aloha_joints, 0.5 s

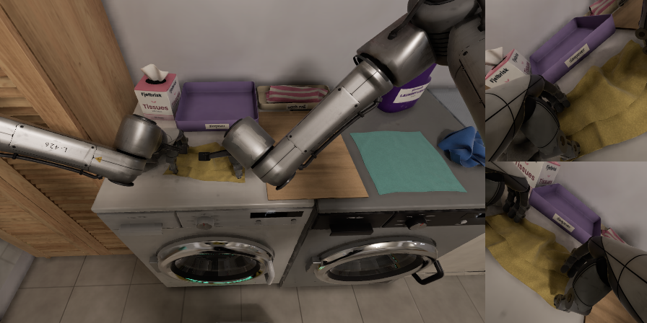R joints 103 32 -120 124 39 -65 133, 559 15 40, 1 1 -100, 100 4 1, 40, tips 14 23 134, 25 79 136, 6 79 136, -11 80 132. L joints 82 63 -112 124 23 -55 106, 606 192 16, 3 -1 -100, -100 8 -3, 62, tips 12 -11 134, 25 -89 135, 7 -88 135, -12 -89 131. Torso joints 704. Base. Head 0 49. Camera 134 1 550, 66 0 -75, 0 -100 0
[1.424, 1.096, -1.951, 2.159, 0.406, -0.959, 1.858, 0.59, 0.012, -0.011, 0.134, 0.025, -0.089, 0.135, 0.007, -0.088, 0.135, -0.012, -0.089, 0.131, 1.800, 0.552, -2.100, 2.159, 0.675, -1.128, 2.327, 0.38, 0.014, 0.023, 0.134, 0.025, 0.079, 0.136, 0.006, 0.079, 0.136, -0.011, 0.080, 0.132, 0.704, 0.000, 0.000, 0.000, 0.000, 0.851]

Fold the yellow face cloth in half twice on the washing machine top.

[1.419, 1.078, -1.944, 2.122, 0.417, -0.943, 1.849, 0.75, 0.010, -0.002, 0.134, 0.025, -0.097, 0.135, 0.007, -0.098, 0.136, -0.012, -0.095, 0.131, 1.800, 0.552, -2.100, 2.157, 0.676, -1.126, 2.325, 0.39, 0.014, 0.023, 0.134, 0.025, 0.079, 0.136, 0.006, 0.079, 0.136, -0.011, 0.080, 0.132, 0.704, 0.000, 0.000, 0.000, 0.001, 0.852]
